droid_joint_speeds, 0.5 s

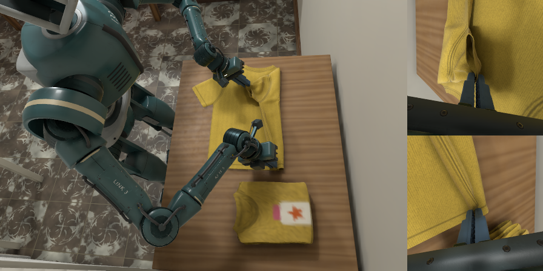R joints 54 40 -77 99 34 -69 -25, 531 -173 30, 50 0 -87, 87 -1 50, 3. L joints 39 44 -75 119 11 -77 -14, 442 147 32, 62 -1 -78, -78 1 -62, 5. Torso joints 404. Base. Camera 476 -500 921, -18 43 -89, 98 8 -16

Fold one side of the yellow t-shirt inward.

[0.00, 0.00, 0.00, 0.00, 0.00, 0.00, 0.00, 0.97, -0.01, -0.02, -0.01, 0.00, -0.01, -0.02, 0.01, 0.94, 0.000, 0.000, 0.000, 0.000]
